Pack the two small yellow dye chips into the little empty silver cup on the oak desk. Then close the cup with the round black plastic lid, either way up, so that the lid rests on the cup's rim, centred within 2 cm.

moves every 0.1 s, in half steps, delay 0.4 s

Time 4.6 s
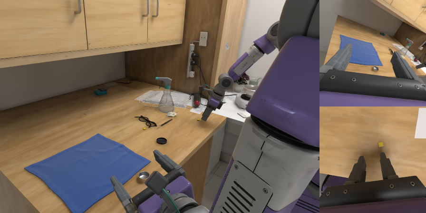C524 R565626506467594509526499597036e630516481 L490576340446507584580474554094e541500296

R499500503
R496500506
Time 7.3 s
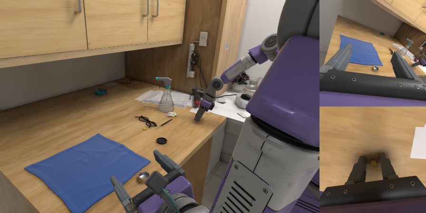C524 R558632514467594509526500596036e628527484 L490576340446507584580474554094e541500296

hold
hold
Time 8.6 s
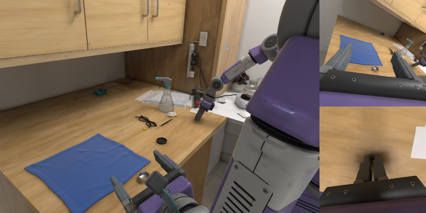C524 R558632514467594509526500596011e628527484 L490576340446507584580474554094e541500296

R494460487
R481444462
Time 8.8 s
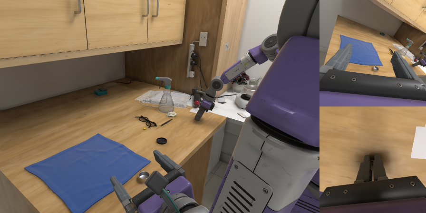C524 R558632514467594509526500596011e628527484 L490576340446507584580474554094e541500296

R470440438
R458446423
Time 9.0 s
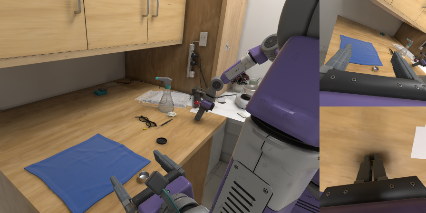C524 R558632514467594509526500596011e628527484 L490576340446507584580474554094e541500296

R455458413
R453468406498500501500
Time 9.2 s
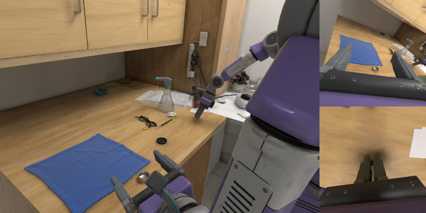C524 R557627512467594509526500596011e628524483 L490576340446507584580474554094e541500296

R452474404
R450482405501498502500
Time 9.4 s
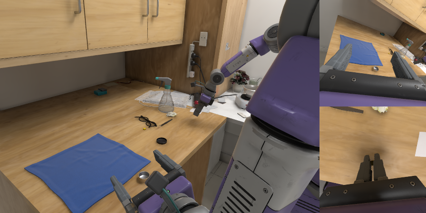C524 R553620504467594510526499596011e626517480 L490576340446507584580474554094e541500296

R450486405e437466440
R450490403
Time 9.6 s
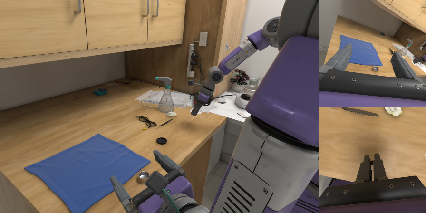C524 R548616495467594509526500596011e621511476 L490576340446507584580474554094e541500296

R450492403
R452496402500498500500
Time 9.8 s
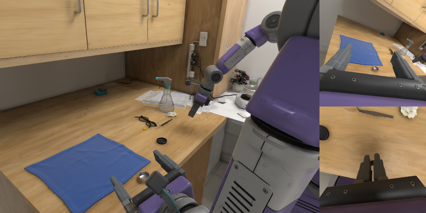C524 R543613485466594509526500596011e616506471 L490576340446507584580474554094e541500296

R452496402501498502500
R450498403
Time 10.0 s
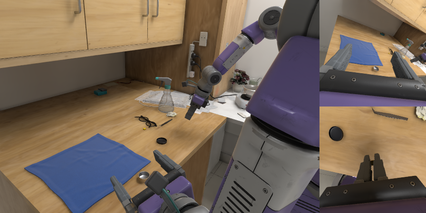C524 R536612472466593509526500597011e606501462 L490577340446507584580474554094e541500296

R450502403
R450506403501498502500
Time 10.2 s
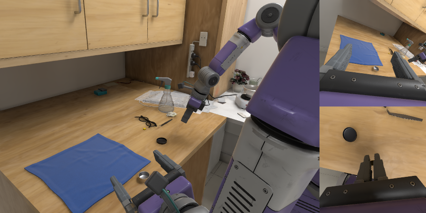C524 R532611464466594509525500597011e602500459 L490576340446507584580474554094e541500296

R450508403
R450510403
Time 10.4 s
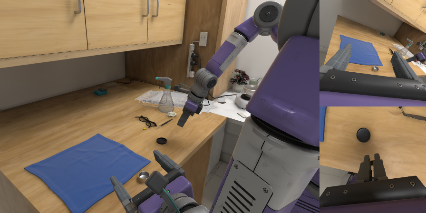C524 R525611451465593509525500597011e594499448 L490576340446507584580474554094e541500296

R452512402
R452516404e458528434
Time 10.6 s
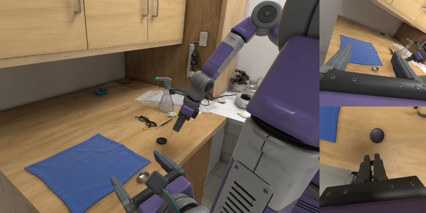C524 R521611443465593509525500597011e591500445 L490576340446507584580474554094e541500296

R450518405499498503500
R452524408
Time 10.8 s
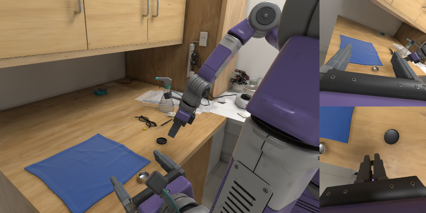C524 R515612433464593509524500597011e586501438 L490576340446507584580474554094e541500296

R455528413
R465526431
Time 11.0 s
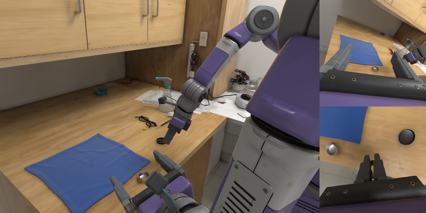C524 R508614420464593509524500597011e579505429 L490576340446507584580474554094e541500296

R475520449
R487512473
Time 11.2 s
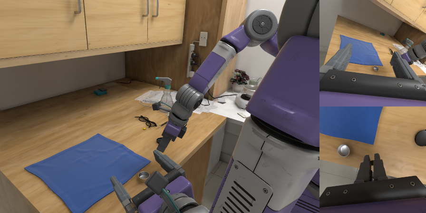C524 R504616412464593508523500597011e576507425 L490576340446507584580474554094e541500296

hold
hold
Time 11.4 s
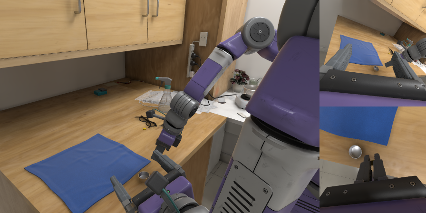C524 R500619403464593508523500597011e573513420 L490576340446507584580474554094e541500296

hold
hold
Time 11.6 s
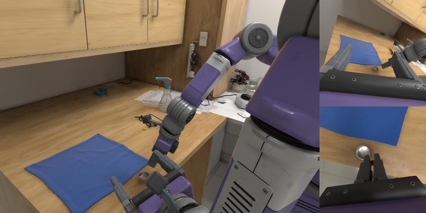C524 R497621398464593508523500597011e570517415 L490576340446507584580474554094e541500296

R484502495
R469506489
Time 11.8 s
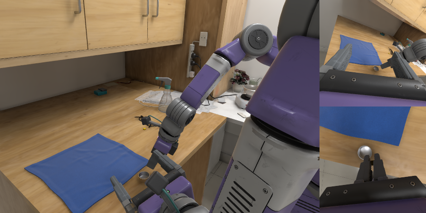C524 R497622398463593508523501597011e570517415 L490576340446507584580474554094e541500296

R464512486
R466514486
R474516490
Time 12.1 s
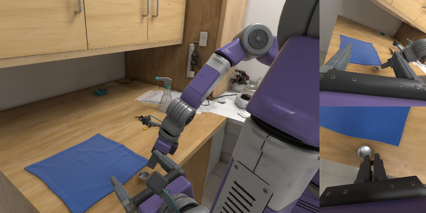C524 R497621398463593508523501597011e570518415 L490576340446507584580474554094e541500296

R481518493
R491518497
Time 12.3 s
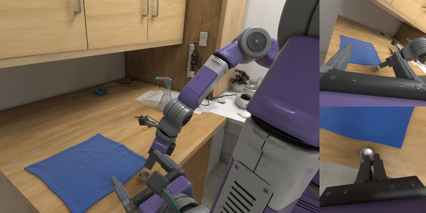C524 R494622397463593508523500597011e569521415 L490576340446507584580474554094e541500296

R495514497500500500525
hold
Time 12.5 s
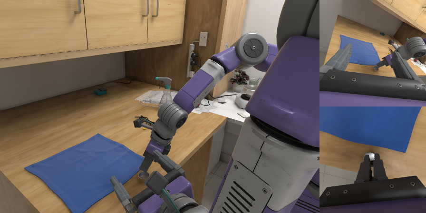C524 R490624396464593508523501597011e568525414 L490576340446507584580474554094e541500296

R500502500
hold
